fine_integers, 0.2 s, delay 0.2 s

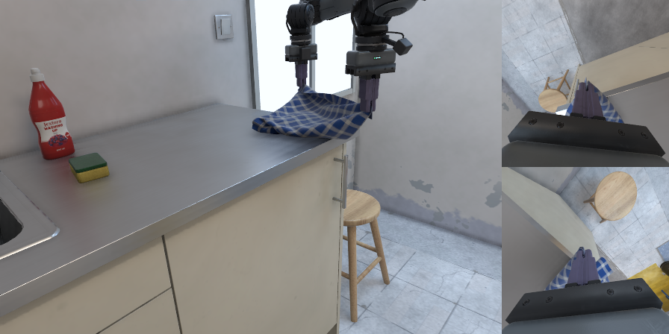R 423 -63 1004, 0 0 -100, -71 -70 0, 3. L 132 231 1008, 0 1 -100, 71 71 0, 2. Base. Camera -63 1051 1203, 50 -78 -38, -85 -51 -7
42345,-6260,100353,28972,-12103,-58,252,13152,23066,100817,-12027,-28983,-90,250,0,0,0

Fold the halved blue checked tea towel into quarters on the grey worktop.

42354,-6394,100367,28980,-12086,-43,0,13128,22969,100817,-12011,-28988,-85,93,177,-12299,1079
